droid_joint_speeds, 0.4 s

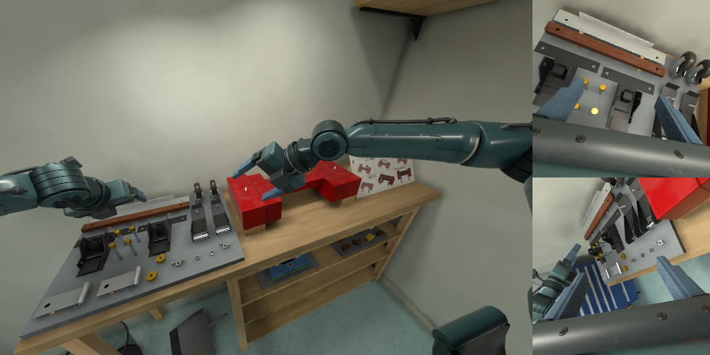R joints 116 55 -108 118 99 -37 80, 482 -89 278, 43 63 -65, -10 -68 -72, 91. L joints 112 51 -117 105 59 -58 81, 593 262 204, 68 8 -73, 22 -97 10, 95. Torso joints 433. Base. Head -15 31. Camera 116 -24 524, 83 -23 -52, -27 -96 0

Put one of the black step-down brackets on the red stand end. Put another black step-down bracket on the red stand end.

[-0.14, -1.23, -0.17, -0.92, 0.36, -0.81, -0.08, 0.29, -0.20, -0.49, 0.05, -0.76, 1.51, -0.48, -1.59, 0.31, 0.001, 0.000, 0.000, 0.000, 0.00, 0.00]
